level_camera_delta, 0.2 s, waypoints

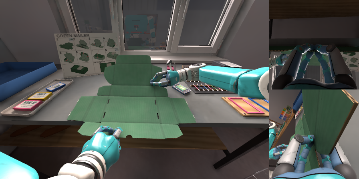R 95 241 411, -95 30 6, 29 95 -9, 1, tips 0 -6 121, 9 0 123, 0 9 123, -8 0 123. L -71 288 157, 8 60 80, -73 58 -36, 7, tips 0 9 122, 8 0 123, 0 -11 122, -11 0 122. Base. Head 0 35. Camera 1042, 0 57 82, 100 0 0

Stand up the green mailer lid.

R497495500522492497499t500518488i471500477m500470475r529500476 L499499513489500500493t500481487i471500476m500528480r529500478 B500500500
